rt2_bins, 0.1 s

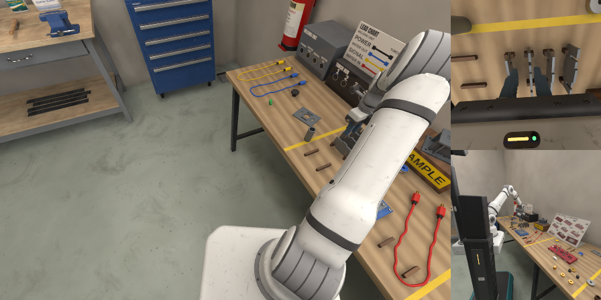R 579 -324 93, 0 -1 -100, 46 -89 1, 26. Base. Head 4 54. Camera -3 155 712, 59 4 -81, 6 -100 0

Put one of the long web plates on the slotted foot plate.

0 127 126 122 128 128 128 194 128 128 128 128 128
